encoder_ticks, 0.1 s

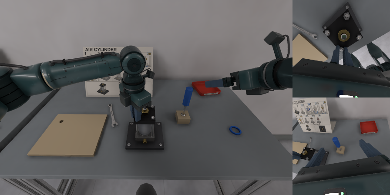R joints 100 80 -86 130 69 -53 -141, 483 -257 280, 77 28 -57, 34 -94 0, 110. L joints 91 21 -85 97 92 -96 -155, 438 37 160, 0 0 -100, -77 -64 0, 12. Torso joints 356. Base. Head 0 38. Camera 115 0 497, 79 0 -62, 0 -100 0
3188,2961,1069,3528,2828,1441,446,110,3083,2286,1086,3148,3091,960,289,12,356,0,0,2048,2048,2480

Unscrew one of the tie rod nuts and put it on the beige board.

3193,2959,1072,3526,2835,1436,443,110,3101,2288,1070,3147,3107,971,572,0,353,0,0,2048,2049,2479
